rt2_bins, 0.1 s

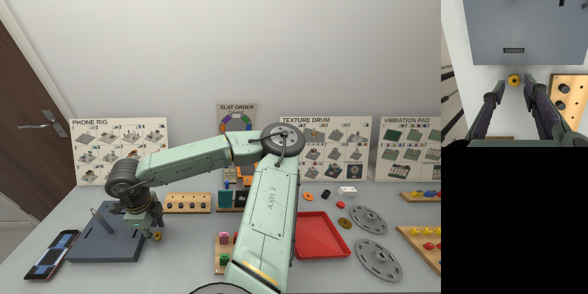R 482 214 51, 0 0 -100, 100 0 0, 37. Base. Head 0 36. Camera 244 0 557, 81 0 -59, 0 -100 0

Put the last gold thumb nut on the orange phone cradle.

0 128 128 123 128 128 128 177 128 128 128 128 128
